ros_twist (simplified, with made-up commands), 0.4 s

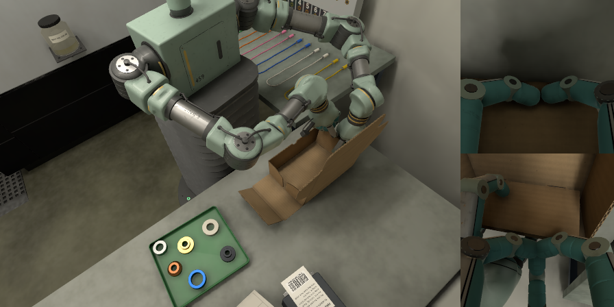R 440 228 96, 22 36 -91, -84 54 1, 0, tips 0 -6 132, 5 3 133, -5 3 133. L 501 227 20, -1 -17 -98, 89 45 -9, 16, tips 0 14 131, 9 -1 127, -20 -14 133. Base. Camera 719 -405 869, -49 34 -80, 68 72 -12

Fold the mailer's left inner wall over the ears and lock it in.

right_twist: {linear: {x: 0.001, y: 0.006, z: -0.006}, angular: {x: 0.00, y: 0.00, z: -0.04}}
right_gripper: {position: 0.025}
right_thumb: {thumb_x: 0.000, thumb_y: 0.000, thumb_z: 0.000}
right_index: {index_x: 0.000, index_y: 0.000, index_z: 0.000}
right_middle: {middle_x: -0.002, middle_y: -0.001, middle_z: 0.003}
left_twist: {linear: {x: 0.000, y: 0.000, z: 0.000}, angular: {x: 0.00, y: 0.00, z: 0.00}}
left_gripper: {position: 0.001}
left_thumb: {thumb_x: 0.000, thumb_y: 0.000, thumb_z: 0.000}
left_index: {index_x: -0.001, index_y: 0.003, index_z: -0.003}
left_middle: {middle_x: 0.001, middle_y: 0.002, middle_z: 0.000}
cmd_vel: {linear: {x: 0.000, y: 0.000}, angular: {z: 0.000}}
